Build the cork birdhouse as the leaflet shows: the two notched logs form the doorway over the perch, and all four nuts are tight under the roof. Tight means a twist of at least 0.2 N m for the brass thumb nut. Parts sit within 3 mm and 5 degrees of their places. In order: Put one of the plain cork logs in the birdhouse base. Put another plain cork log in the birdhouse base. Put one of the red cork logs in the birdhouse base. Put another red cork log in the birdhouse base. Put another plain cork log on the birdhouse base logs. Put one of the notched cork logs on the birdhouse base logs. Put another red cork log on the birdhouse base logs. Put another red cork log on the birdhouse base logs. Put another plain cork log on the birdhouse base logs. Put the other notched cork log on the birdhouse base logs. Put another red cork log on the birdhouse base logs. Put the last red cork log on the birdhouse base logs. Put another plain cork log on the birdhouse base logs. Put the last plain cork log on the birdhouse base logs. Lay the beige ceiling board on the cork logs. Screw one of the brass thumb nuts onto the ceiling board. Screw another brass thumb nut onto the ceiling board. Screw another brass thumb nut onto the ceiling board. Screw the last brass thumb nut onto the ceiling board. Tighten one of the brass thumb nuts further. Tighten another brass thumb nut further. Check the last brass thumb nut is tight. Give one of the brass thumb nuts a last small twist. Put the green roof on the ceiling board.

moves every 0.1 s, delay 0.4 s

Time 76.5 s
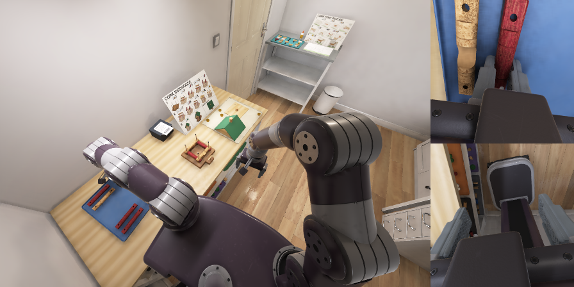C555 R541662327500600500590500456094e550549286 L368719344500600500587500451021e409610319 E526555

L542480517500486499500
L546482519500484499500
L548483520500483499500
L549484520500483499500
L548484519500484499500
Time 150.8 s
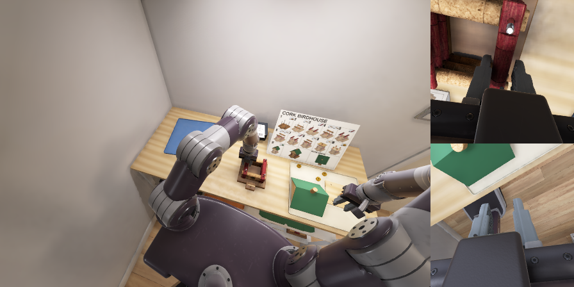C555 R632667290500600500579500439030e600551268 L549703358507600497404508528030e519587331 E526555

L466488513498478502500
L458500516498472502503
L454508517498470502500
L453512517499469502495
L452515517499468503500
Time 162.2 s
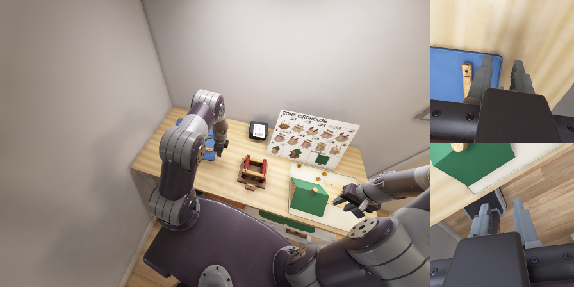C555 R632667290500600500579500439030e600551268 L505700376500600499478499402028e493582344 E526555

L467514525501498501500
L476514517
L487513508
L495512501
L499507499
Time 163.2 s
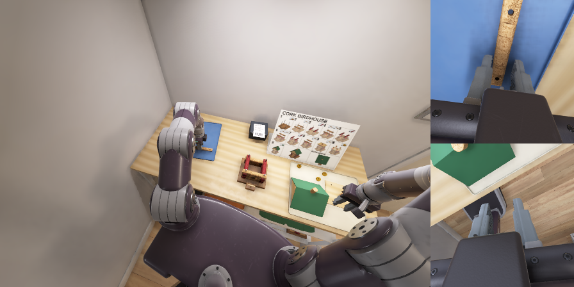C555 R632667290500600500579500439030e600551268 L478714395500600500482500402028e476600354 E526555

hold
L501499499
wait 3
L500505500
L500512500
L499514499
L499513498
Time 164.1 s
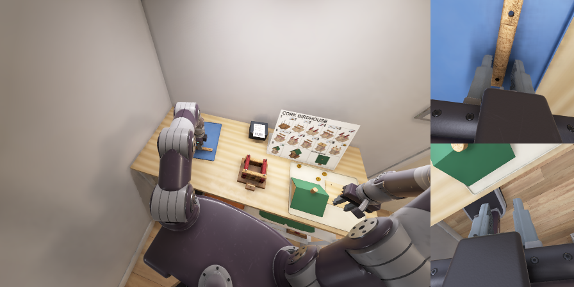C555 R632667290500600500579500439030e600551268 L478714395500600500482500402028e477600354 E526555

L500508498
L500503498
hold
L500499499500500500491
hold
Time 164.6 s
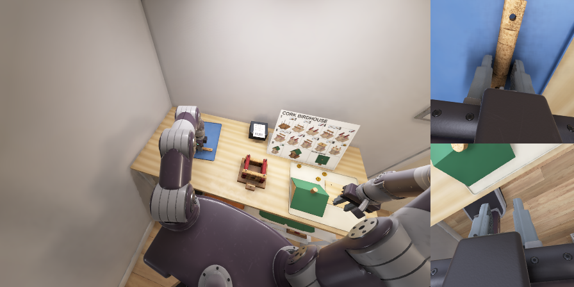C555 R632667290500600500579500439030e600551268 L478720395500600500482500402028e477606355 E526555

hold
L499499499500500500497
L500497499
L502487498500500500497
L507476496
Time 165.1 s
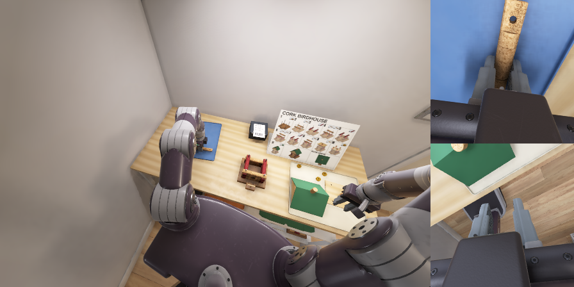C555 R632667290500600500579500439030e600551268 L478721395500600500482500402021e477607355 E526555

L518472492500501500500
L530473488
L537474487500501500500
L540474486500502500500
L541476485499502499500
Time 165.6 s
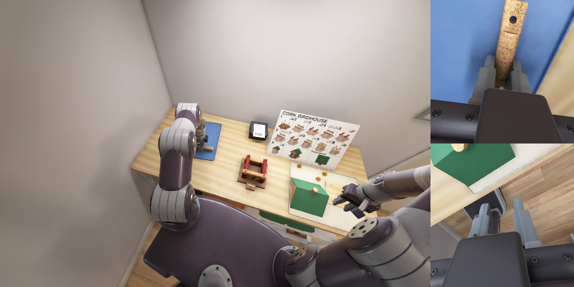C555 R632667290500600500579500439030e601551267 L481714394500600500482500402021e478601354 E526555

L541477484499502499500
L541478484
L541477484500502500500
L543477483
L544479481499502499500
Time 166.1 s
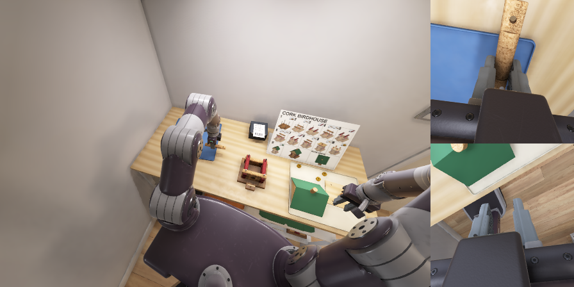C555 R632667290500600500579500439030e600551268 L504699386500600501478500402021e493585347 E526555

L546481480499502499500
L547485478499502499500
L548491478499502499500
L548495479500502499500
L548497481500502499500
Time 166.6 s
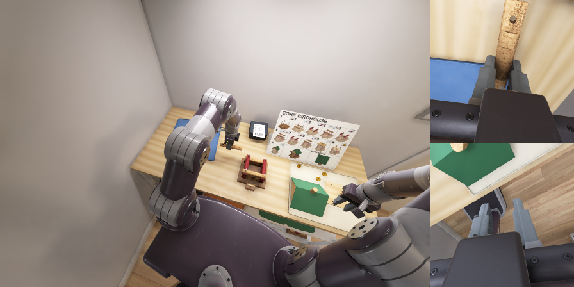C555 R632667290500600500579500439030e600551268 L528688377499600501475501403021e506577338 E526555

L544498482499502500500
L534501487
L523506491500501499500
L511510495
L502511499
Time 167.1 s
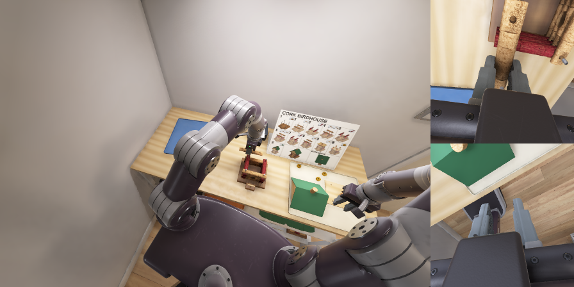C555 R632667290500600500579500439030e600551268 L554685366499600500472500404021e520579330 E526555

L499507500
hold
hold
hold
L499499500
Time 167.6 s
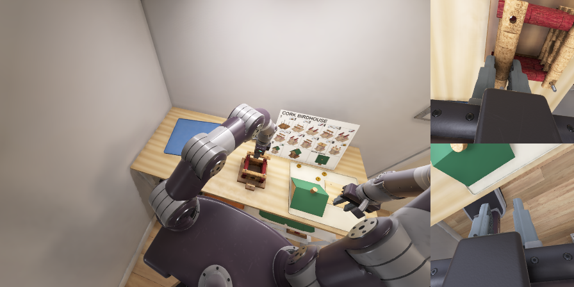C555 R632667290500600500579500439030e600551268 L561689364499600500471500404021e525583329 E526555

hold
L497501501
L497502501
L498503500
L499504499
L499506499
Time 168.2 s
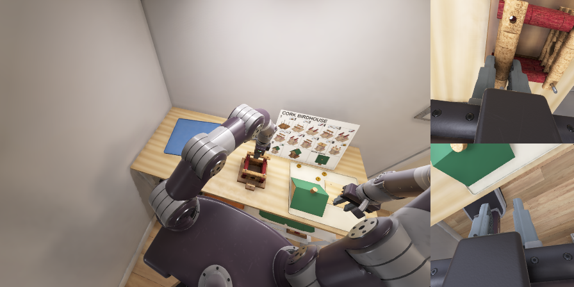C555 R632667290500600500579500439030e600551268 L561690364500600500471500404021e525584329 E526555

L499506499
L499504500
hold
hold
hold
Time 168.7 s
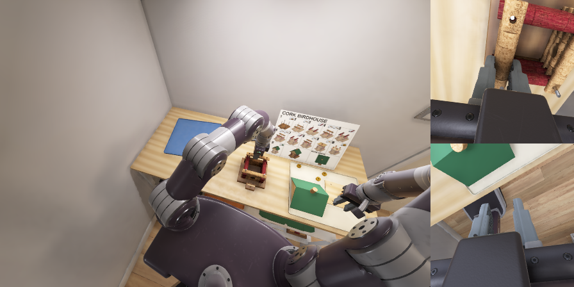C555 R632667290500600500579500439030e600551268 L561693364500600500471500404021e525586330 E526555

hold
hold
L498499500
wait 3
L498507498
L497515498
L497515499
L497510499500500500514
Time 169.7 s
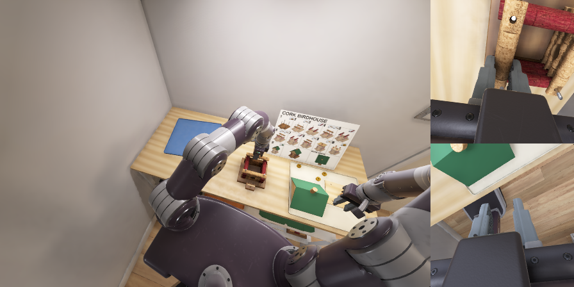C555 R632667290500600500579500439030e600551268 L561693364500600500471500404021e525587330 E526555

L497504499500500500509
L498497499
L500483500
L501470500
L499465500
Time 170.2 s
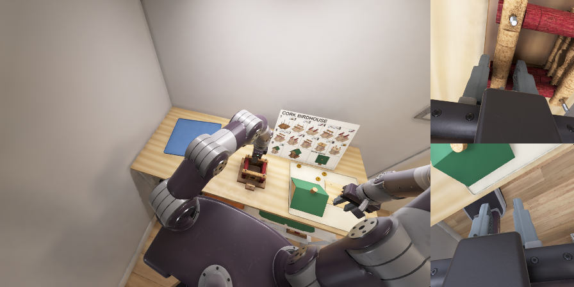C555 R632667290500600500579500439030e600551268 L560700364500600500471500404031e526591331 E526555

L497465500
L498465500
L500467500
L500479500
hold
